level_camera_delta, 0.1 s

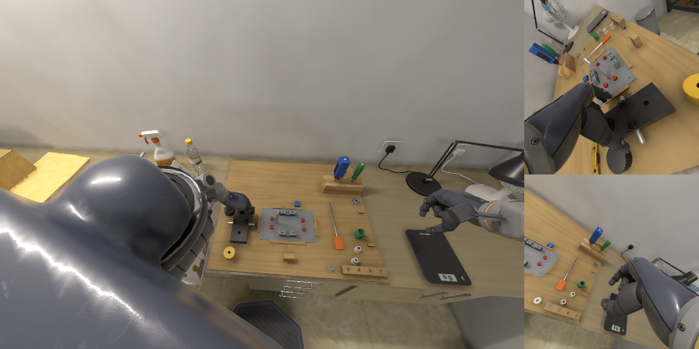R 412 432 214, 0 100 0, 17 0 99, 17, tips 15 24 125, 15 69 126, 6 43 74, -10 40 66, -22 40 59. L -101 759 405, 1 100 2, -100 0 6, 94, tips 15 9 124, 20 -101 126, 4 -100 126, -12 -67 119, -28 -88 109. Base. Head 40 50. Camera 840, 0 76 64, 100 0 0

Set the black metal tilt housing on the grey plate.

R501501502500500500499t500500500i500500500m500500500r500500500l500500500 L503510497498501501502t500503499i501495498m500494499r500456502l501486495 B500500499
